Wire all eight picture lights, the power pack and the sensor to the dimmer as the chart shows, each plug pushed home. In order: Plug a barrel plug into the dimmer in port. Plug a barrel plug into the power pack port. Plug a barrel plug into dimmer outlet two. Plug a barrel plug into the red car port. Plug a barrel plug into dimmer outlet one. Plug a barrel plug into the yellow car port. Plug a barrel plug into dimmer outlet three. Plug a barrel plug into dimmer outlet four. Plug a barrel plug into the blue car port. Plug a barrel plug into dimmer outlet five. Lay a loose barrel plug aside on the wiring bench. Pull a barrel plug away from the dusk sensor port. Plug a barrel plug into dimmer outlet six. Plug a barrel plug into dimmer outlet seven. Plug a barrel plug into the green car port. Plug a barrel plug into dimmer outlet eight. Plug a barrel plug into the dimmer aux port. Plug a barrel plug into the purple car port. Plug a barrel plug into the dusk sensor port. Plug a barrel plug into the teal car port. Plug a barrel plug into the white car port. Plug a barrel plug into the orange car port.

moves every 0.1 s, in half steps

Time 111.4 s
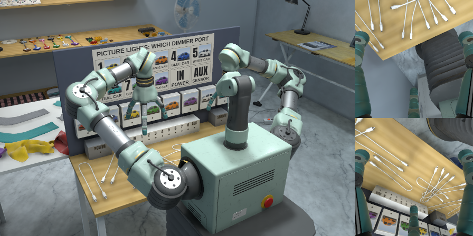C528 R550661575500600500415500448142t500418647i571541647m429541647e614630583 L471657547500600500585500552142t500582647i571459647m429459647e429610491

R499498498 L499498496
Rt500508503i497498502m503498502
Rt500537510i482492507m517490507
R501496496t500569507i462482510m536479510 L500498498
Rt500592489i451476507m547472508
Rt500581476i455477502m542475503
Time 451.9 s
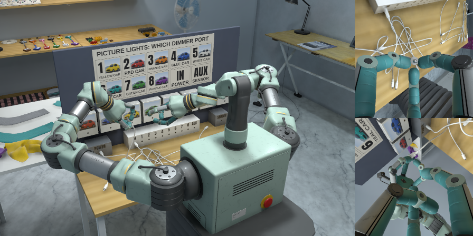C528 R477660566414545523495538408033t500528602i520511647m480511647e588629587 L451673573548576544556435552011t500515632i512493632m490494631e411647480

L509494514509534488500
L507496512509530490500m501500500
L506496512506524491500
Li497503498
L504498501502506499500
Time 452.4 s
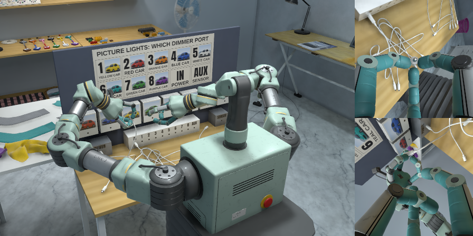C528 R477660566414545523496538408033t500528603i520511647m480511647e588629587 L452673576560570537560429537010t500515632i512493632m491494631e413649485

hold
L501498496500500500500
hold
hold
L502496499t500497498i496504497m501501499
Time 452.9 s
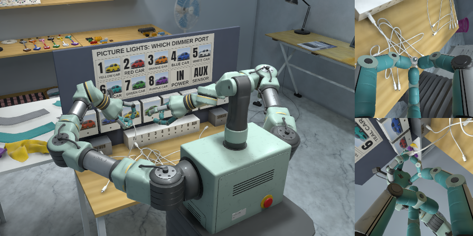C528 R477660566414545523496538408033t500528603i520511647m480511647e588629587 L452673575560570537560429537010t500515632i512494632m491494631e413649485

hold
Lt500497499
hold
hold
hold
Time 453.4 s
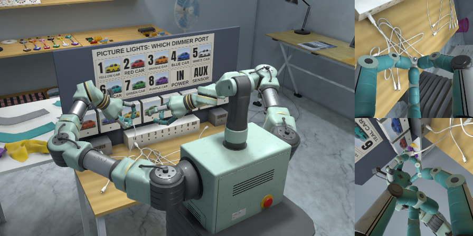C528 R477660566414545523496538408033t500528602i520511647m480511647e588629587 L452673575560570537560429537009t500514632i511494632m492495630e413649485

hold
Lt500497498
hold
hold
hold
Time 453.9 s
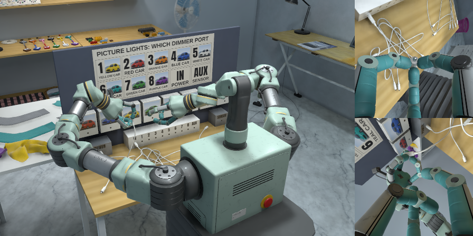C528 R477660566414545523496538408033t500528603i520511647m480511647e588629587 L452673575560570537560429537009t500514632i511494632m492495630e413649485

hold
hold
hold
hold
hold
hold
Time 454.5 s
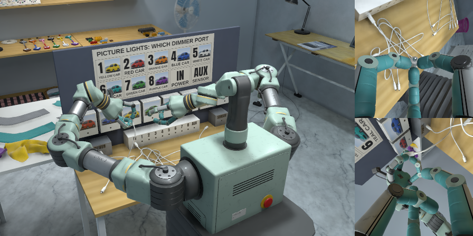C528 R477660566414545523496538408033t500528603i520511647m480511647e588629587 L452673575560570537560429537009t500514632i511494632m492495630e413649485

hold
hold
hold
hold
hold
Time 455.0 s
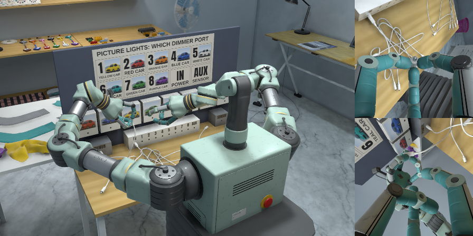C528 R477660566414545523496538408033t500528603i520511647m480511647e588629587 L452673575560570537560429537009t500514632i511494632m492495630e413649485

hold
hold
hold
hold
hold
